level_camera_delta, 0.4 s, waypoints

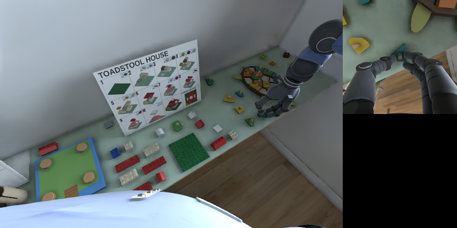R 447 580 421, 0 100 -1, 100 0 -5, 18, tips 0 -21 177, 15 19 178, -15 19 178. Base. Camera 613, 0 82 58, 100 1 0

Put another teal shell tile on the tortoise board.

R500501500500500499489t500506500i500495500m500495500 B500500500
